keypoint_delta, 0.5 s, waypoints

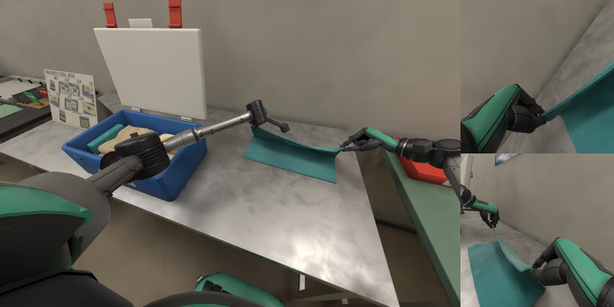R 417 402 425, -58 77 27, -12 -41 91, 0, tips 15 39 125, 17 52 126, 7 45 63, -10 43 56, -22 42 51. L 103 399 579, -16 91 39, -45 28 -85, 0, tips 17 -36 126, 22 -50 125, 4 -49 125, -12 -47 122, -28 -49 109. Base. Head 20 40. Camera 1332, -2 71 71, 100 3 0

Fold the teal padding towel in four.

R482513481512513473505514472t503527489i505476489m500500500r500500500l500500500 L494520469483499491484502491t500472489i497513495m501506497r500499500l500499500 B500500500
